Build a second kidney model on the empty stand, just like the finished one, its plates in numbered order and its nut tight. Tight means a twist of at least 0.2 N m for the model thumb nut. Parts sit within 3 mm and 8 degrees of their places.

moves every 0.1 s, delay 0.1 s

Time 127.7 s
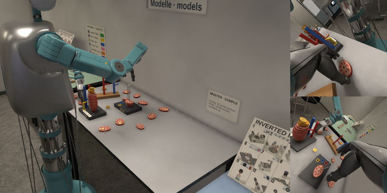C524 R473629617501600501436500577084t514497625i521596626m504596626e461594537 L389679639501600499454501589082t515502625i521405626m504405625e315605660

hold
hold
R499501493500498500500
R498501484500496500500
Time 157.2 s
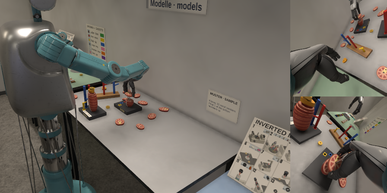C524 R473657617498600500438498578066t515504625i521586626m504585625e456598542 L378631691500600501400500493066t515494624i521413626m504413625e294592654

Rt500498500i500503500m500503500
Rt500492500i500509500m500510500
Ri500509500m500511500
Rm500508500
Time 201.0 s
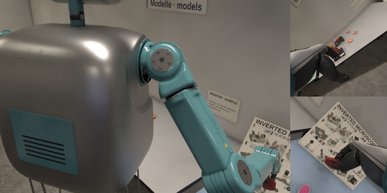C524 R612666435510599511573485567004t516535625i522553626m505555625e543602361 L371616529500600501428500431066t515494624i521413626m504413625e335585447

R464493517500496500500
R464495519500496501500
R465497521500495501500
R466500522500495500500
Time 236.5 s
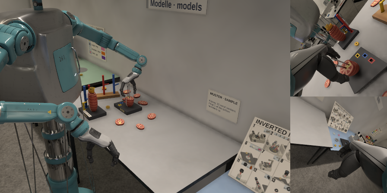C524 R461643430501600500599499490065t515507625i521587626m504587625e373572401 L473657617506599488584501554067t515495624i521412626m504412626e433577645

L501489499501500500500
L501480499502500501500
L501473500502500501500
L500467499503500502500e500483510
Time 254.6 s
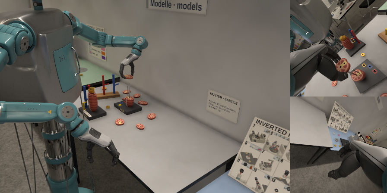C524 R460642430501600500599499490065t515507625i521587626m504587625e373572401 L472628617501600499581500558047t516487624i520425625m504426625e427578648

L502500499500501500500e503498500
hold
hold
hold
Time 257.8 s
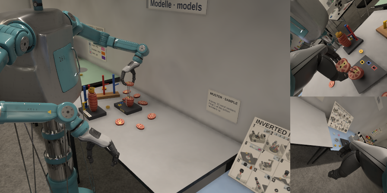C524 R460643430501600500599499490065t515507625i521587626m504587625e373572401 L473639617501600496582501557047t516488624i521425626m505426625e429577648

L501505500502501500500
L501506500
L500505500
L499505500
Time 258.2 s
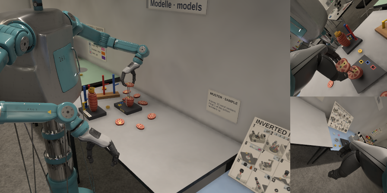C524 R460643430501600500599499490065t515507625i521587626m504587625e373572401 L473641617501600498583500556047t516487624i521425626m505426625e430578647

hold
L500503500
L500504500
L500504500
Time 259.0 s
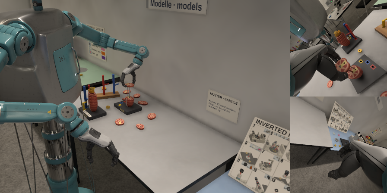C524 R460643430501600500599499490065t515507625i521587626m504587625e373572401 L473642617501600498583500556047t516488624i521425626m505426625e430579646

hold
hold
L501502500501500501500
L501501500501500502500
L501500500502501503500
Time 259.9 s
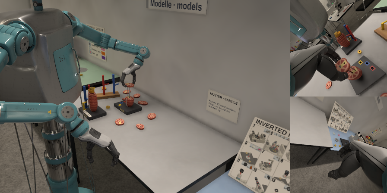C524 R460642430501600500599499490065t515507625i521587626m504587625e373572401 L473641617497600501583502555047t516488624i521425626m505426625e432579645

hold
L500500500501500501500
hold
L499501500501500501500
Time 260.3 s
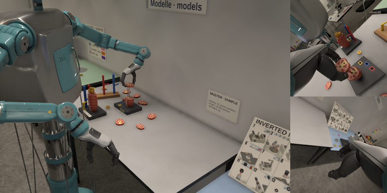C524 R460643430501600500599499490065t515507625i521587626m504587625e373572401 L473641617496600502583502555047t516488624i521425626m505426625e432579644

L499501499
hold
L500501500
hold
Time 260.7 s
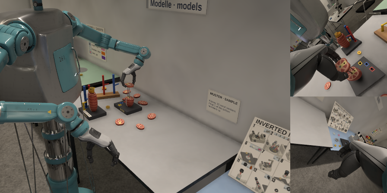C524 R460642430501600500599499490065t515507625i521587626m504587625e373572401 L472642617496600502583502555047t516488624i521425626m505426625e432580644

L500502500
hold
hold
hold
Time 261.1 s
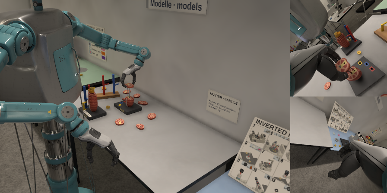C524 R460643430501600500599499490065t515507625i521587626m504587625e373572401 L472642617496600502583502555047t516488624i521425626m505426625e432580644

L500501500
Lt500485498i500508499m499505499
L500502501
hold
L499502500
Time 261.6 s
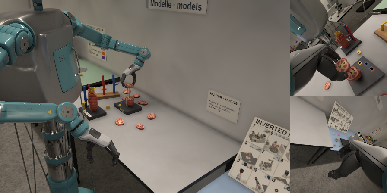C524 R461643430501600500599499490065t515507625i521587626m504587625e373572401 L473643617496600502583502555047t515487624i521425626m504426625e432580644

hold
L500501500
L500502500
hold
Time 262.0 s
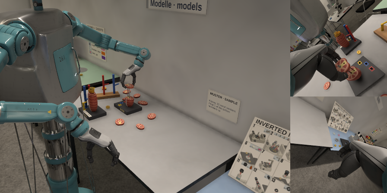C524 R461643430501600500599499490065t515507625i521587626m504587625e373572401 L472644617496600502583502555047t515487624i521425626m503426625e432580644

hold
hold
L500502500
L501505501
L500510501
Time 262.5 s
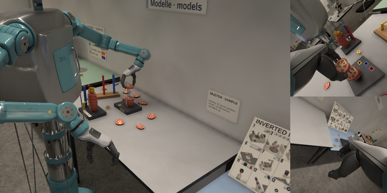C524 R460643430501600500599499490065t515507625i521587626m504587625e373572401 L473645617496600502583502555047t515487624i521425626m503426625e433581643

L500514500
L499517500
L499518501
L500518501
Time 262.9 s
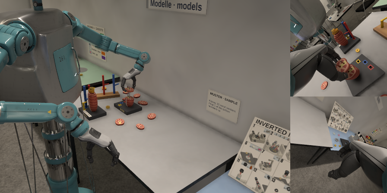C524 R461643430501600500599499490065t515507625i521587626m504587625e373572401 L472651617496600502583503555047t515487624i521425626m503426625e433583641

L500516500
L500512500
L501508500
L500504500
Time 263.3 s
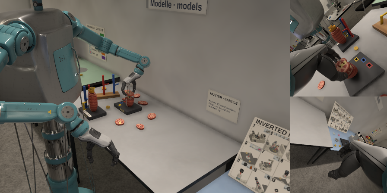C524 R461643430501600500599499490065t515507625i521587626m504587625e373572401 L473657617495600502583503555047t515487624i521425626m503426625e434585639

L500501500
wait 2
Lt501493499i500504499m500503499
Lt499500500i500501500m500501500
Lt500501500i500499500m500499500
Lt500501500i500498500m500498500
Lt500502500i500498500m500497500
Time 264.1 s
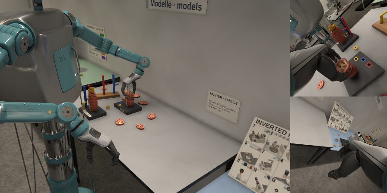C524 R460643430501600500599499490065t515507625i521587626m504587625e373572401 L473657617496600502583502555050t515489624i521424626m503424625e434585639

Lt500502500i500497500m500497500
Lt500507500i500490500m500490500
Lt500507500i500489500m500489500
Lt500504500m501491500
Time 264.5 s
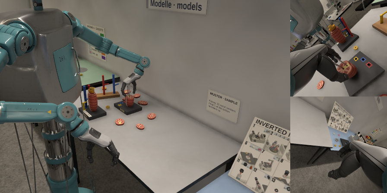C524 R460643430501600500599499490065t515507625i521587626m504587625e373572401 L473657617496600502583502555062t515494624i521416626m503417625e434585639

Lm501496500
Lt501499500
hold
L500497500t500499500
L500490500
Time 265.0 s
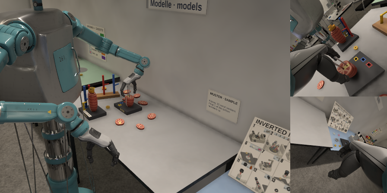C524 R460643430501600500599499490065t515507625i521587626m504587625e373572401 L473657617496600502583502555069t515495624i521411626m504411625e434585639

L499482500500500499500
L499474500499500498500
L499467500499500498500
L499462499499500498500
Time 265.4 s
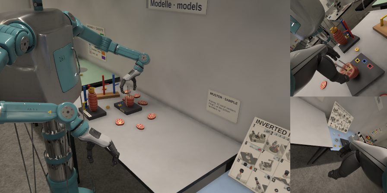C524 R461643430501600500599499490065t515507625i521587626m504587625e373572401 L472648617498600502583501555069t515495624i521411626m504411625e431581644

L500462499
L500467500499500499500
L500474500
L500482501
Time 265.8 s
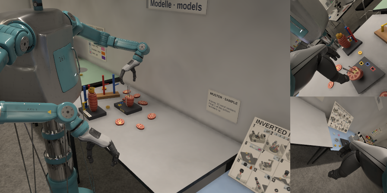C524 R461643430501600500599499490065t515507625i521587626m504587625e373572401 L472633617500600501583499555069t515495624i521411626m504411625e430576648

L501489500499500500500
hold
hold
hold
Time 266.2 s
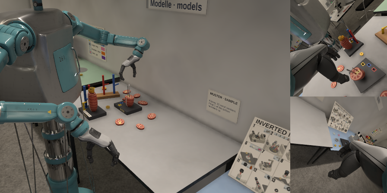C524 R461643430501600500599499490065t515507625i521587626m504587625e373572401 L473629617500600500583500555069t515495624i521411626m504411625e430575649

B497502498
B488510491
B477521481
B467530473
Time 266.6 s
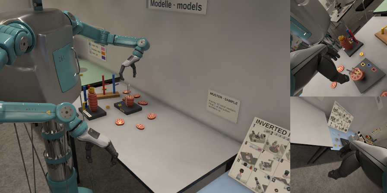C524 R458643430501600500599499489065t515507625i521587626m504587625e370572403 L472629617500600500584500554069t515495624i521411626m504411625e429575650

L497500504 B462535469
B461535468
B466531471
B474524478
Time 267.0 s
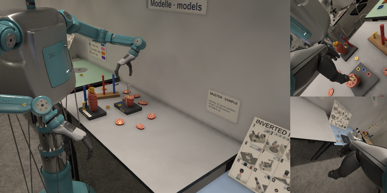C524 R431642442501600500598499479065t515507625i521587626m504587625e338572425 L464629626500600500589500545069t515495624i521411626m504411625e425575664

B484514487
hold
hold
hold
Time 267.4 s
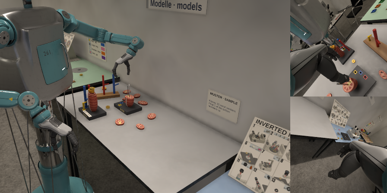C524 R422642446502600500597498475065t515507625i521587626m504587625e332572430 L462629629500600500591500542069t515495624i521411626m504411625e424575667

hold
hold
hold
hold
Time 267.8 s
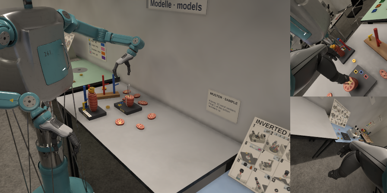C524 R423642446501600500597499475065t515507625i521587626m504587625e332572430 L462629629500600500591500542069t515495624i521411626m504411625e424575667

hold
R500504500e499507502 L500504500e499509498
R500511501e497518504 L500512501e498521497
R500518500e496527505 L500518500e498528496
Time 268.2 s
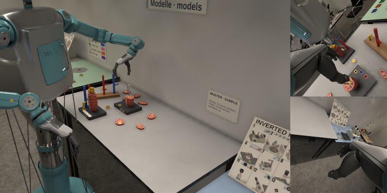C524 R423644446501600500597499475065t515507625i521587626m504587625e332576430 L462631629500600500591500542069t515495624i521411626m504411625e424579666

R500518500e495528505 L500517499e498527497
R500511500e495523506 L500511500e499520497
Re496514506 Le499511497
L500500500
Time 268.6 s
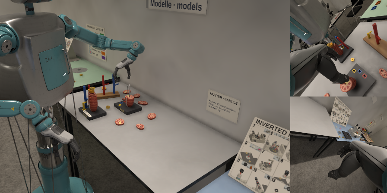C524 R423650446501600500597499475065t515507625i521587626m504587625e330584432 L462636629500600500591500542069t515495624i521411626m504411625e423587665

hold
hold
hold
L500500502500497500500
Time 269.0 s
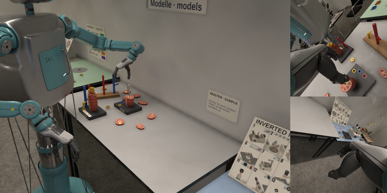C524 R423650446501600500597499475065t515507625i521587626m504587625e330585433 L462636629500600500591500542069t515495624i521411626m504411625e423588665

L500499504500494500500e498493507
L501498507500491500500e496488511
L502498509500488500500e495486513
L501497511500485500500e492485515
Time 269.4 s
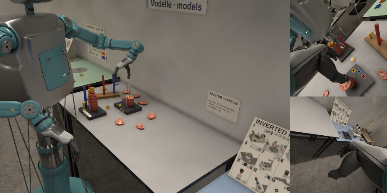C524 R423650446501600500597499475065t515507625i521587626m504587625e330585433 L462636631500600500586500551069t515495624i521411626m504411625e422584668

L501497512500483500500e490486515
L501496512499482500500
L502496512499482500500
L502496512500482500500
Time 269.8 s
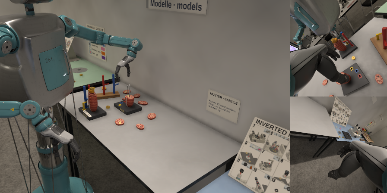C524 R423650446501600500597499475065t515507625i521587626m504587625e330585433 L463634636500600500570500571069t515495624i521411626m504411625e417578674

L502496512500482500500
L501496512500483500500
L501496512500484500500
L501497508500490500500e491496506
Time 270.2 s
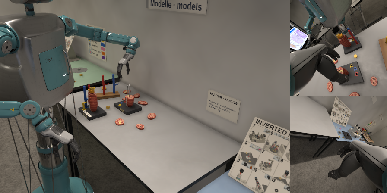C524 R423650446501600500597499475065t515507625i521587626m504587625e330585433 L464633641500600500550500587069t515495624i521411626m504411625e412573679

Le494508499
Le496516496
Le496518494
L499501499500500500500e497520493
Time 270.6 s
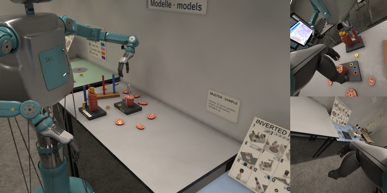C524 R423650446501600500597499475065t515507625i521587626m504587625e330585433 L464632642500600500545500590069t515495624i521411626m504411625e411578678

L500500500m500501500e497520492
L500499504500494500500i500501500e494512497
L501497510500487500500
L501497514501483500500
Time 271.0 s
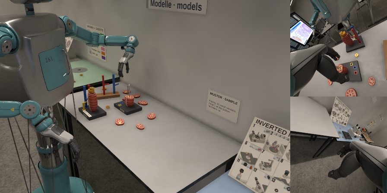C524 R423650446501600500597499475065t515507625i521587626m504587625e330585433 L464632643500600500539500592068t515495624i521412626m504412625e408583677

L501497515500482500500
L501498516500483500500
L501499518500483500500
L501501520500482500500
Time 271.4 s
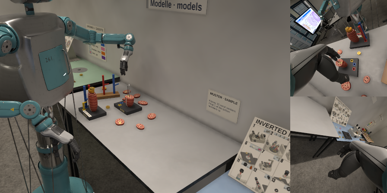C524 R423650446501600500597499475065t515507625i521587626m504587625e330585433 L465631650500600500514500599068t515495624i521412626m504412625e401580681

L501502521500482500500
L501503521500483500500
L500503521500483500500
L500502522500482500500
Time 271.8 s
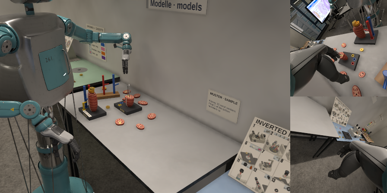C524 R423650446501600500597499475065t515507625i521587626m504587625e330585433 L465632659500600500488500599068t515495624i521412626m504412625e395580683

L501502522500482500500
L501502522500482500500
L501502521500483500500
L500502521500483500500
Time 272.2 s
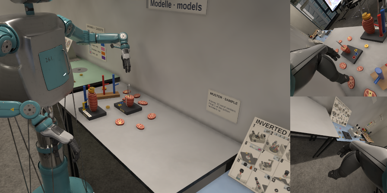C524 R423650446501600500597499475065t515507625i521587626m504587625e330585433 L465632668500600499462501593068t515495624i521412626m504412625e389583682

L500502522500483500500
L500503522501482500500
L500502522501482500500
L501503521500482500500
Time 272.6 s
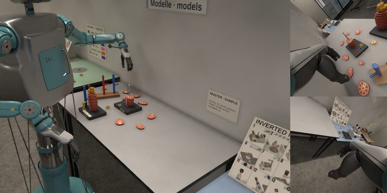C524 R423650446501600500597499475065t515507625i521587626m504587625e330585433 L465633677500600499442501582068t515495624i521412626m504412625e386584682

L501505521500483499500e491502500
L500517519500484499500
L497531517500486500500
L498540512500490500500
